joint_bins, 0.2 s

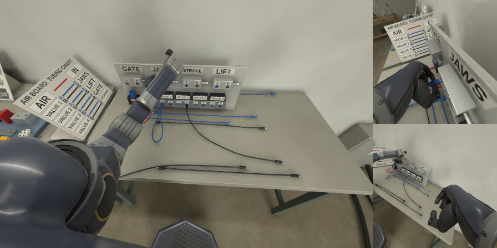R joints 85 85 -43 61 119 -109 -33, 381 -474 1271, 1 45 -90, 82 51 26, 10, tips 17 29 106, 18 64 108, 6 44 74, -10 40 66, -21 39 59. L joints 29 61 -43 57 -7 -101 116, 630 442 1035, 39 16 -91, 36 -93 0, 2, tips 17 -35 105, 19 -57 107, 7 -46 62, -10 -43 56, -22 -42 51. Torso joints 656. Base. Head 24 50. Camera 103 31 1513, 59 26 -77, 41 -91 0

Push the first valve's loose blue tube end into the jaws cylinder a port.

128 128 128 128 128 128 128 25 128 128 128 128 128 128 128 128 128 128 128 128 128 128 128 125 132 130 120 129 131 128 1 128 128 128 128 128 128 128 128 128 128 128 128 128 128 128 128 128 128 128 128 128
